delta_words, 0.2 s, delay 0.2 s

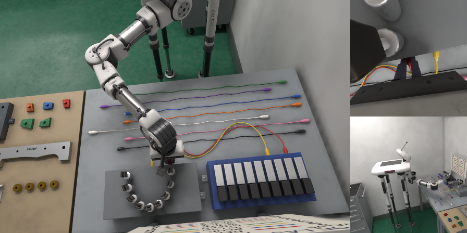R -69 772 146, 1 99 -16, -100 0 -9, 13. Base. Camera 824, -6 92 39, 100 6 0

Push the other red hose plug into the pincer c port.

R right 1 near 13 tipaway 0 close 13 B500500500
